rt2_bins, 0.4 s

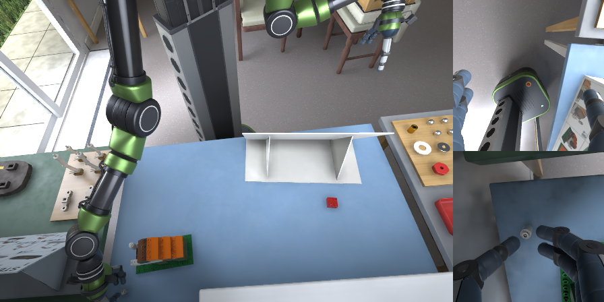R 371 -696 54, 12 -8 -99, -84 53 -14, 19, tips 0 -19 145, 12 17 146, -12 18 146. L 328 440 244, 0 0 -100, 82 -58 0, 126, tips 0 75 145, 12 -74 147, -12 -74 147. Base. Camera 634 -374 863, -46 24 -86, 60 79 -10

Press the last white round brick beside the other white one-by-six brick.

0 128 128 128 128 128 128 207 128 125 128 128 131 128 128 130 128 128 128 128 128 128 128 0 128 128 128 128 128 128 128 128 128 128 128 128
